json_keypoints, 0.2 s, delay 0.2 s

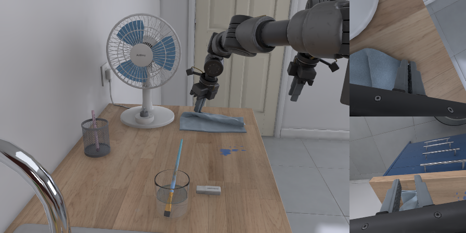R 385 -58 144, 26 -7 -96, -69 69 -24, 26. L 723 62 21, 34 3 -94, 8 -100 0, 3. Camera -188 933 507, 71 -59 -38, -63 -77 0
{"right": {"points": [352.9, -49.5, 259.3, 400.3, -73.9, 149.4, 369.0, -42.6, 138.4]}, "left": {"points": [682.1, 58.3, 133.3, 724.0, 50.5, 20.5, 722.2, 73.6, 20.6]}}

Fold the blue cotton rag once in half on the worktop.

{"right": {"points": [352.7, -49.4, 259.4, 400.3, -73.7, 149.6, 368.9, -42.5, 138.5]}, "left": {"points": [681.8, 66.5, 157.5, 723.6, 59.1, 44.7, 721.8, 81.4, 44.8]}}
